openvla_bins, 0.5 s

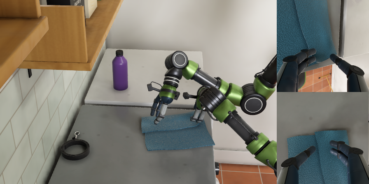R 71 99 1677, -36 82 44, -5 -49 87, 37, tips 0 -27 145, 12 26 147, -12 26 146. L 232 82 1698, -18 51 84, 15 -83 54, 36, tips 0 27 146, 12 -26 147, -12 -26 146. Camera 970, -1 -87 -49

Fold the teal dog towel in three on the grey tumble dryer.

129 121 116 127 128 128 74 128 128 128 128 128 128 128 128 128 129 122 117 128 128 128 73 128 128 128 128 128 128 128 128 128
